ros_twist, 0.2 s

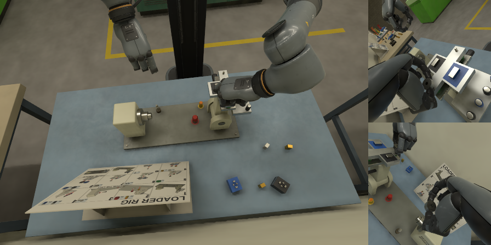R 496 -171 320, 0 0 -100, 97 26 0, 10, tips 17 28 107, 25 63 108, 6 45 64, -13 42 57. L 615 63 263, 0 0 -100, 38 93 0, 9, tips 17 -28 107, 25 -63 109, 6 -45 63, -14 -43 56. Base. Camera 881 -76 752, -40 -1 -92, 10 99 -5

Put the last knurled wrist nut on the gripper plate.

right_twist: {linear: {x: 0.000, y: 0.000, z: 0.000}, angular: {x: 0.00, y: 0.00, z: 0.00}}
right_gripper: {position: 0.000}
right_thumb: {thumb_x: 0.000, thumb_y: 0.000, thumb_z: 0.000}
right_index: {index_x: 0.000, index_y: 0.000, index_z: 0.000}
right_middle: {middle_x: 0.000, middle_y: 0.000, middle_z: 0.000}
right_ring: {ring_x: 0.000, ring_y: 0.000, ring_z: 0.000}
left_twist: {linear: {x: 0.002, y: 0.005, z: 0.003}, angular: {x: 0.01, y: -0.04, z: -0.58}}
left_gripper: {position: 0.000}
left_thumb: {thumb_x: 0.000, thumb_y: 0.000, thumb_z: 0.000}
left_index: {index_x: 0.000, index_y: 0.000, index_z: 0.000}
left_middle: {middle_x: 0.000, middle_y: 0.000, middle_z: 0.000}
left_ring: {ring_x: 0.000, ring_y: 0.000, ring_z: 0.000}
cmd_vel: {linear: {x: 0.000, y: 0.000}, angular: {z: 0.00}}
